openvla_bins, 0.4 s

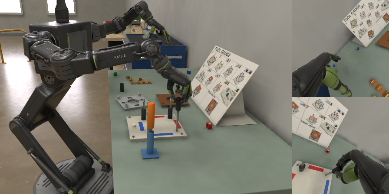R 124 10 961, 2 92 39, 99 2 -10, 11, tips 15 32 124, 23 59 125, 6 58 125, -10 42 56, -22 41 51. L 71 -337 1558, -2 93 37, -99 -6 9, 96, tips 15 12 123, 24 -105 124, 6 -106 125, -10 -40 66, -21 -39 60. Base. Camera 517, 2 -93 -37

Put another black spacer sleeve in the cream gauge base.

127 175 147 128 128 128 0 128 128 128 128 128 128 128 128 128 128 128 128 128 128 128 128 128 128 128 128 128 255 128 128 128 128 128 128 128 128 128 128 128 128 128 128 128 128 128 128
